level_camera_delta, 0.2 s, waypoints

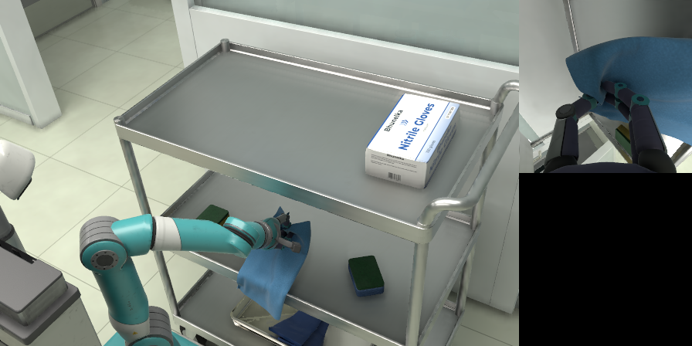R -31 994 1005, 43 62 66, -34 78 -52, 0, tips 0 -9 121, 10 3 122, -10 4 122. Camera 1604, -6 63 78, 100 10 0

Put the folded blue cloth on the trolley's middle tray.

R519526528504500498500t500507497i500496498m500494497
